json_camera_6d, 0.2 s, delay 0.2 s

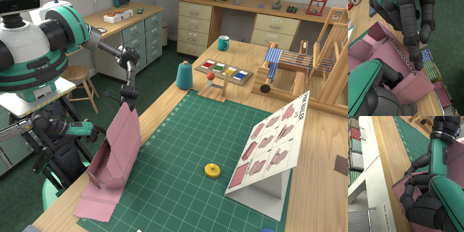R -334 109 936, 20 76 62, 88 -42 23, 0, tips 33 79 94, 28 109 122, 5 40 64, -10 38 59, -22 38 54. L -230 108 985, -1 75 67, 32 -63 71, 5, tips 15 -31 125, 21 -51 124, 5 -50 121, -12 -46 114, -28 -68 109. Base. Camera 1615, 3 -77 -64
{"right": {"position": [-0.334, 0.109, 0.936], "rotation": [-0.435, -0.503, 0.747, 0.879, -0.419, 0.230], "gripper": 0.000, "thumb": [0.033, 0.079, 0.094], "index": [0.028, 0.109, 0.122], "middle": [0.005, 0.040, 0.064], "ring": [-0.010, 0.038, 0.059], "little": [-0.022, 0.038, 0.054]}, "left": {"position": [-0.230, 0.108, 0.985], "rotation": [-0.948, -0.221, 0.227, 0.317, -0.629, 0.710], "gripper": 0.005, "thumb": [0.015, -0.031, 0.125], "index": [0.021, -0.051, 0.124], "middle": [0.005, -0.050, 0.121], "ring": [-0.012, -0.046, 0.114], "little": [-0.028, -0.068, 0.109]}, "base": [0.000, 0.000, 0.000]}

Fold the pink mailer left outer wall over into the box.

{"right": {"position": [-0.329, 0.108, 0.933], "rotation": [-0.427, -0.504, 0.751, 0.881, -0.418, 0.220], "gripper": 0.000, "thumb": [0.033, 0.078, 0.094], "index": [0.026, 0.117, 0.118], "middle": [0.005, 0.040, 0.065], "ring": [-0.010, 0.037, 0.058], "little": [-0.022, 0.037, 0.054]}, "left": {"position": [-0.232, 0.110, 0.988], "rotation": [-0.947, -0.226, 0.227, 0.320, -0.628, 0.710], "gripper": 0.000, "thumb": [0.016, -0.044, 0.122], "index": [0.020, -0.041, 0.119], "middle": [0.005, -0.048, 0.120], "ring": [-0.011, -0.044, 0.113], "little": [-0.028, -0.068, 0.109]}, "base": [0.000, 0.000, 0.000]}
